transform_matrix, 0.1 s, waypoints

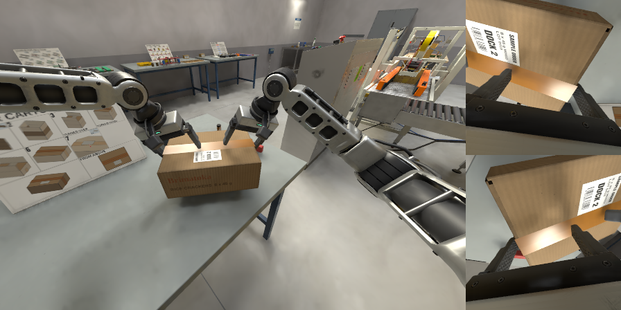R 536 -98 181, 29 33 -90, -9 94 31, 97. L 538 97 176, 29 -27 -92, 8 96 -26, 110. Base. Head -8 38. Camera 126 -12 458, 78 -11 -62, -14 -99 0
right matrix: -0.953 -0.094 0.289 0.536 0.006 0.945 0.327 -0.098 -0.304 0.314 -0.900 0.181; gripper: 0.097
left matrix: -0.953 0.076 0.293 0.538 -0.005 0.964 -0.266 0.097 -0.302 -0.255 -0.918 0.176; gripper: 0.110
base: 0.000 0.000 0.000
head: -0.139 0.662

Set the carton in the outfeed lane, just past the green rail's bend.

right matrix: -0.951 -0.121 0.284 0.535 -0.009 0.931 0.365 -0.091 -0.309 0.344 -0.887 0.183; gripper: 0.095
left matrix: -0.951 0.082 0.298 0.536 -0.008 0.957 -0.290 0.089 -0.309 -0.278 -0.910 0.179
base: 0.000 0.000 -0.004
head: -0.150 0.661
